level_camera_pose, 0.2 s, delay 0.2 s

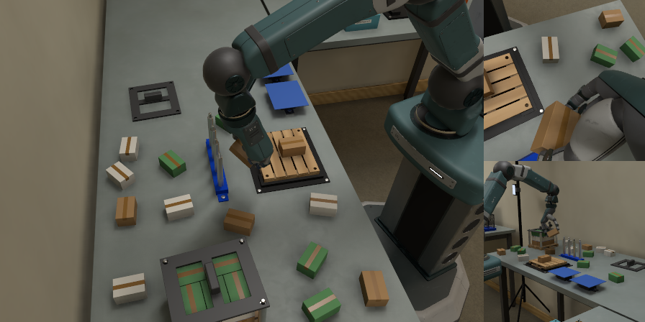R 8 615 618, -21 81 54, 58 55 -60, 36, tips 15 12 124, 15 83 125, 6 44 63. Base. Camera 769, 0 72 69, 100 1 0
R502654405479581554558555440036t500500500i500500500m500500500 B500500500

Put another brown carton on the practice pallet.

R519661415481590539590532471021t500511499i501489499
